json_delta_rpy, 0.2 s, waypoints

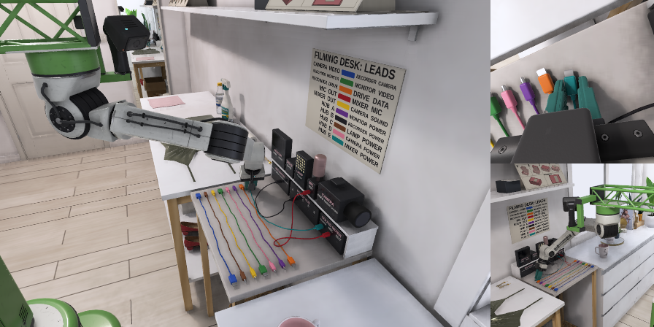R 849 163 817, 9 41 -91, 98 -22 -1, 20. Base. Camera 473 -799 1492, 30 82 -48, 94 -35 -1

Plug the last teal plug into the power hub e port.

{"arm": {"position": {"x": 0.1, "y": 0.0, "z": 0.0}, "grip": 0.00}, "base": {"forward": 0.1, "left": 0.0, "turn_left": 0.0}}
